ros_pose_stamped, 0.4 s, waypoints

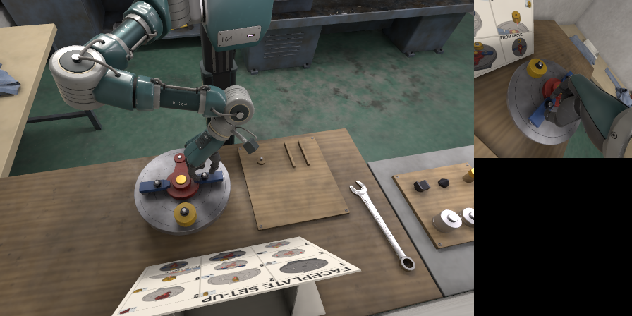R 445 -184 108, 0 0 -100, 19 -98 0, 16, tips 15 25 124, 15 68 126, 7 44 71, -10 40 65, -22 40 58. Base. Camera 840 -230 734, -55 19 -82, 30 95 2
pose: {position: {x: 0.4445, y: -0.1844, z: 0.1085}, orientation: {x: -0.995, y: -0.096, z: -0.002, w: 0.000}}
gripper: {position: 0.0158}
thumb: {thumb_x: 0.0147, thumb_y: 0.0250, thumb_z: 0.1242}
index: {index_x: 0.0153, index_y: 0.0681, index_z: 0.1258}
middle: {middle_x: 0.0067, middle_y: 0.0435, middle_z: 0.0713}
ring: {ring_x: -0.0101, ring_y: 0.0399, ring_z: 0.0652}
little: {little_x: -0.0220, little_y: 0.0397, little_z: 0.0583}
base: {forward: 0.0000, left: 0.0000, turn_left: 0.000}

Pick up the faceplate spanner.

pose: {position: {x: 0.4445, y: -0.1851, z: 0.1535}, orientation: {x: -0.995, y: -0.096, z: -0.001, w: 0.000}}
gripper: {position: 0.0154}
thumb: {thumb_x: 0.0147, thumb_y: 0.0253, thumb_z: 0.1241}
index: {index_x: 0.0152, index_y: 0.0677, index_z: 0.1258}
middle: {middle_x: 0.0057, middle_y: 0.0434, middle_z: 0.0744}
ring: {ring_x: -0.0100, ring_y: 0.0406, ring_z: 0.0658}
little: {little_x: -0.0212, little_y: 0.0393, little_z: 0.0595}
base: {forward: 0.0001, left: 0.0000, turn_left: 0.000}
